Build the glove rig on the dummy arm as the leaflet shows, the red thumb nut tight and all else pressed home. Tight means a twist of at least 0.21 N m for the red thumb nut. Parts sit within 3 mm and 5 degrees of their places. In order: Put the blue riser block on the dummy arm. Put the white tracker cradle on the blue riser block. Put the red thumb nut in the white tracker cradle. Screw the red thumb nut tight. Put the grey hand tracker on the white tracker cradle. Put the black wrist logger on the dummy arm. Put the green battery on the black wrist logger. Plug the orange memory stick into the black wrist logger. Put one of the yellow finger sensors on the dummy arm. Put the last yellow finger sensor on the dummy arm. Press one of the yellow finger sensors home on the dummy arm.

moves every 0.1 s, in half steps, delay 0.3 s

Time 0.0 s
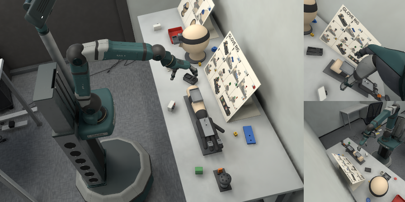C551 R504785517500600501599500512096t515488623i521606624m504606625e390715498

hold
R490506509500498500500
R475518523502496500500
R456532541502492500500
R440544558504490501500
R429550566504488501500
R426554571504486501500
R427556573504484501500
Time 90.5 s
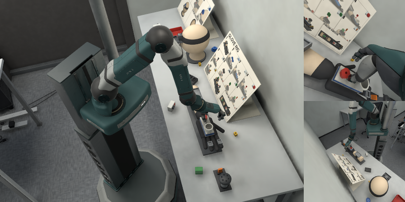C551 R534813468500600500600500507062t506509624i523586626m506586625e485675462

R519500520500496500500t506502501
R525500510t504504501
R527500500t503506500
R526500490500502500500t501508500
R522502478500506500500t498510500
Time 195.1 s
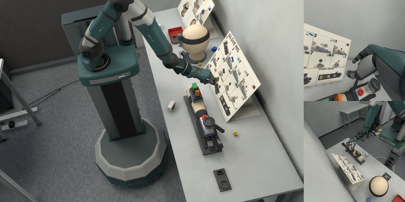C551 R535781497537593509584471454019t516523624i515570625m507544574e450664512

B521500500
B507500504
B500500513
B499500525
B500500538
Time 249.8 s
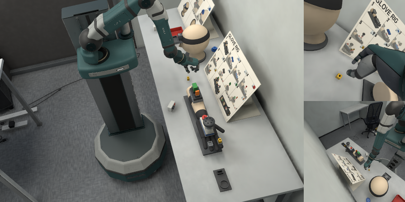C551 R517826563500600509600500503014t515526625i515567626m506543574e468688551

hold
hold
hold
hold
hold
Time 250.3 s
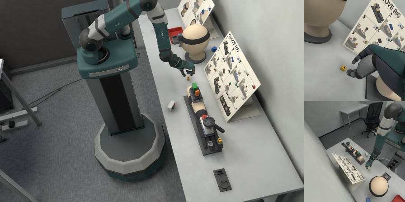C551 R512830562500600508600500503014t515526625i515567626m506543574e470691551

hold
R500500502
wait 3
R499512506t500498500i500502500
R501526512502500500500
R502534516
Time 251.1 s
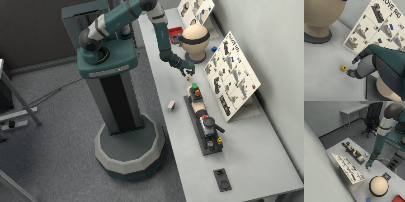C551 R512830562500600508600500503014t515526625i515567626m506543574e470691551

R501536514502500500500
R498532509
R499526504
R500514502
R500504500500500500500
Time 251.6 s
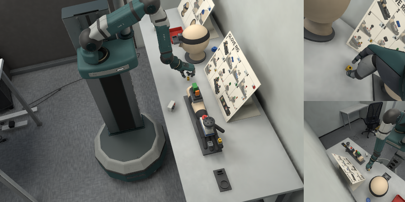C551 R513837565500600510600500503017t515524625i515569626m506543574e472697553

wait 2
Rt500506500i500494500
hold
Rt500506500i500494500
Rt500505500i500493500
Rt500505500i501493500
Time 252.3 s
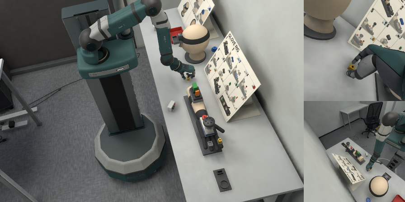C551 R512840565500599510600500503015t515525625i515568626m506543574e474700554

Rt500505500i501493500
Rt500501499i501497499
Rt500506498i501493497m500500499
Rt501511496i502488495m500500497
Rt501515495i502487495
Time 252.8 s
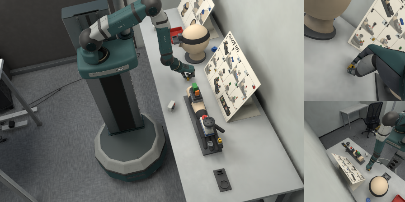C551 R513840565500599510600500503004t515533625i516559627m506543574e474700553

Rm500500497
Rm500500497
Rt502513496m500500497
Rm500500497
hold
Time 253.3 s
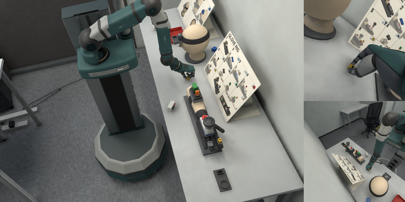C551 R512840565500599510600500503002t515534624i517557625m506543571e474700554

R500496500m500500497
R504474501
R515448503m500500497
R544430510
R570426516
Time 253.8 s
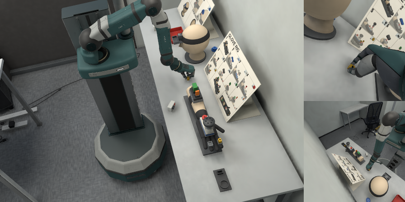C551 R513840565500599510600500503002t515534624i517557625m506543567e474700554

R587426520m500501498
R587428518
R571440514500500500500
R550456511
R526476506
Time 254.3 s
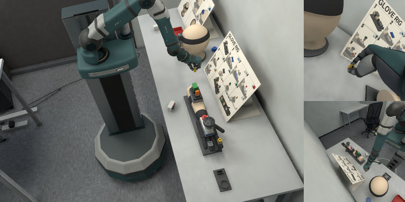C551 R526823568500599510600500504002t515534624i517557625m506544564e468688553

R509492502
hold
hold
hold
Rt503513496m500501500 B502500500
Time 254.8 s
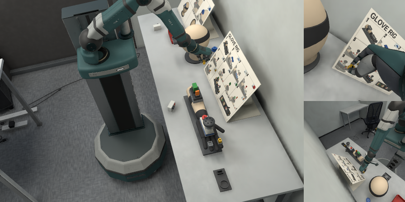C551 R537813570500599510600500504002t515534624i517557625m506545563e466685553

B507500500
B514500500
B522500500
B529500500
B537500501
B544500501
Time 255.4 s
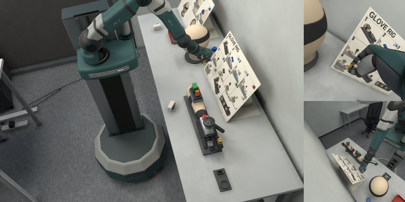C551 R538814568500599510600500504003t516534624i517557625m506545562e467685550

B550500501
B555500500
B560500501
B565500501
B569500501
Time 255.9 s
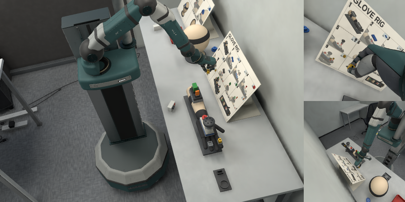C551 R542814545500599510600500504003t516534624i517557625m506545562e471685524

B571500501
B572500501
B574500501
B575500501
B574500501
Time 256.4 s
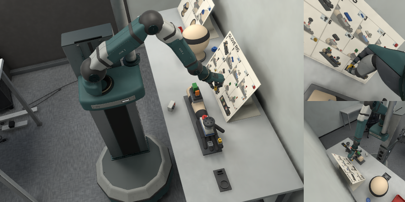C551 R547814515500599510600500504003t516534624i517557625m506545562e476685497

B573500501
B572500501
B568500501
B565500500
B560500500
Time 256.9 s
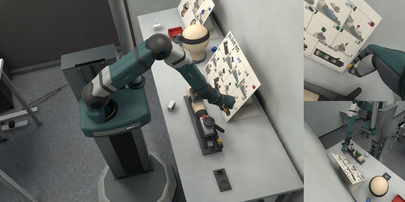C551 R555814477500599510600500504003t516534624i517557625m506545562e484685459

B555500501
B549500501
B543500501
B536500500
B529500500
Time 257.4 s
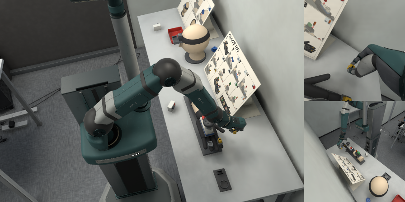C551 R561814445500599511600500505003t516534624i517557625m506545562e490685427

B522500500
B514500500
hold
hold
hold
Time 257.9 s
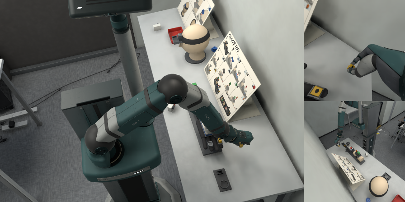C551 R564814428499599511600500505003t516534624i517557625m506545562e493685409

hold
hold
R475498508500498500500
R445498517500494500500
R413496525500492500500
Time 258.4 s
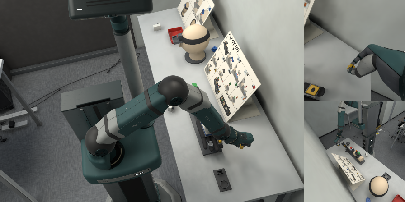C551 R564814427500599510600500505003t516534624i517557625m506545562e494685408

R394496529500490500500
R387496533500488500500
R391498532500486500500
R416508526500490502500
R447520519500494502500
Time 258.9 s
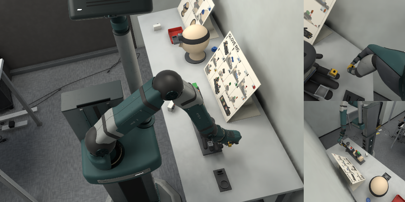C551 R546813432499599511599500511003t516534624i517557625m506545562e487678412

R476518510t503514496i501488496
R491508506
hold
R499498502500500500500
R500500500
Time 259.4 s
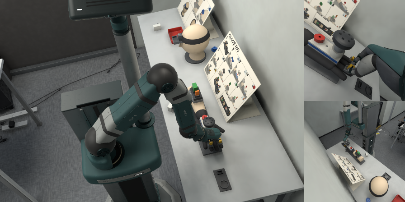C551 R530815436498599511598500518003t517534624i516558626m506545562e486677416

Rt500512496i502486495
hold
hold
R500500500501498496500
R500502498501498494500
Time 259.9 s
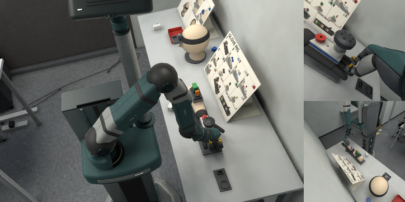C551 R530815437498599511598500518002t518535624i516558626m506545562e486677416

R498504499
R500506500
R500506500500500498500
R500506500
R498504500
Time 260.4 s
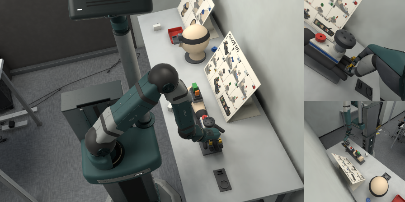C551 R530816436501599511598497519002t518535624i516558626m506545562e487679417

R498504500500500500500
R500504500
Rt499512496
hold
hold
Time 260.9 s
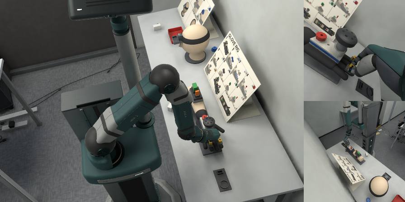C551 R530817437502599511598496519002t517535624i516558626m506545562e488679417

hold
R500506498
R500508498
hold
hold
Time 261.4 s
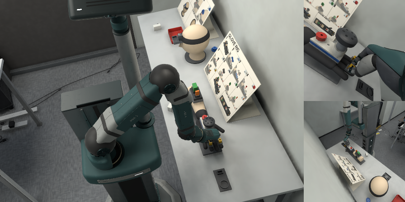C551 R530817437502599511598496519002t517534624i516558626m506545562e488680417

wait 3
R500496500
R500486498
R500486498
R500492500
hold
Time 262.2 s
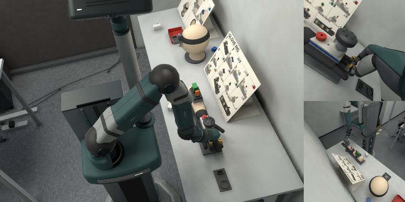C551 R530817437501599511598496519002t516534624i516558626m506545562e487679417

hold
hold
hold
R500502500500498498500
R500504500499496496500
R500506500
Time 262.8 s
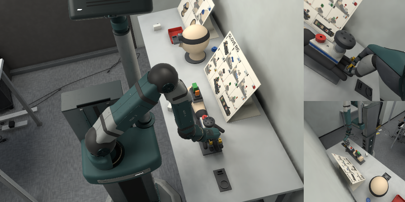C551 R530815437501599511598496519002t516534624i516558626m506545562e486678416

R500506500
R500506500
R500506500
R500506500
R500506502
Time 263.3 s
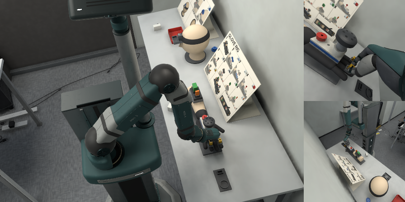C551 R530817437503599510598495521002t516534624i516558626m506545562e487679417

R500506502
R500506500
hold
hold
hold
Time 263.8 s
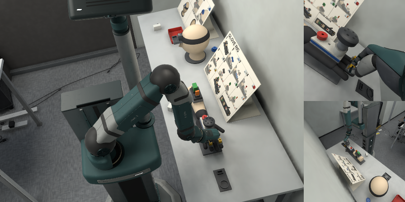C551 R530818437503599511598495521003t516534624i516558626m506545562e488680417

R500502500
R500506500t499512496
R500508500
R500508500
R502510500
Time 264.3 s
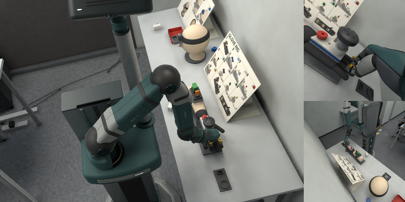C551 R530818437503599511598495521003t516534624i516558626m506545562e488681417

R501512498
R500512498
hold
hold
hold
hold
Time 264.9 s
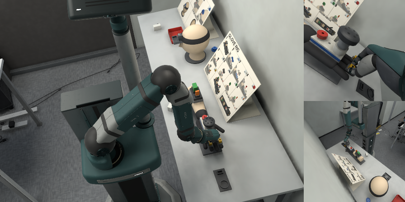C551 R530819437503599511598494521003t516534624i516557625m506545562e489681417

R500506498
R500502498
R500500498
R500496498
hold
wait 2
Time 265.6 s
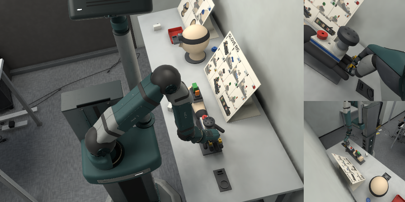C551 R530818437503599511598495521003t516534624i516557625m506545562e488681417

Rt500510497i502490497
Rt500503499i501497499
Rt500499500i500501500
Rt500497500i499503500
Rt500495500i499505500
Rt499492500i499509499m500498504
Rt499496500i499507499m500497505
Ri500504500m500499505
R500494500m500500503
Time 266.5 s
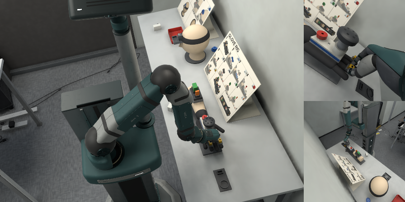C551 R530818436503599511598495521009t516529624i515562626m506545563e488681417

R500472498m500500502
R498446490500502500500i500499500m500500502
R489420472500506500500m500500502
R481406453500510500500m500500502
R473402441500512500500m500500502
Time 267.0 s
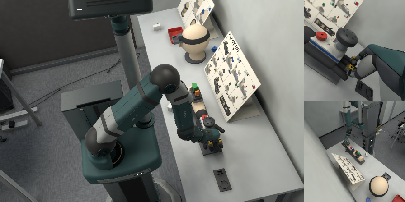C551 R530814436503599511598495520014t515526624i515568626m506543569e485676415

R471406437500514500500m500500502
R477426446498512500500m500500502
R482448461498508500500m500500502
R493474479m500500502
R498490492m500501502
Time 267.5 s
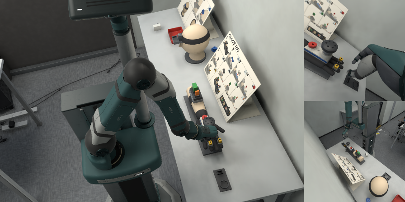C551 R525793425505599511599494512014t515526624i515567626m506543571e468659406

hold
hold
hold
R515512511500498502500
R532528523500496502500
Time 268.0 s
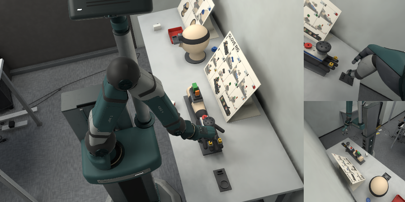C551 R523786420505599510599494508014t515526624i515567625m506543574e459654402

R551544539500494502500
R562556553500492502500
R565562558500492502500
R560564554500492502500
R544558539499494504500
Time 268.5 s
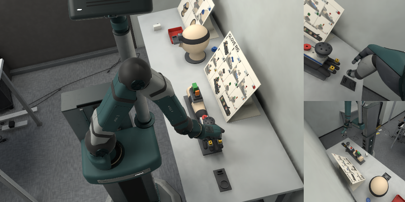C551 R532794427503599510599496512014t515526624i515567625m506544574e471661407

R526548523499498504500
R511528510501500504500
R503510503
hold
hold
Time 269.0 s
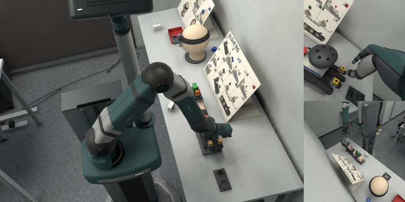C551 R542807436498600509599500516014t515526624i515567625m506544574e484674413

hold
R498514507
R496528511500498500500
R495536514500496500500
R495536514
R496532509
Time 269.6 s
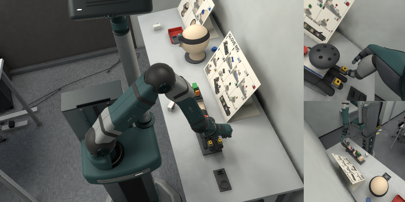C551 R542809437498599510599500516014t515526624i515567625m506544574e484674413

R497526505
R500516502
hold
hold
hold
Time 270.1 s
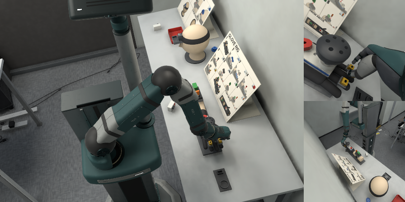C551 R541818439498599510598500518014t515526624i515567625m506544574e489681416

Rt500504500i500495500
hold
Rt500504500i500495500
Rt500504500i500494500
Ri501494500
Rt500503500i501494500
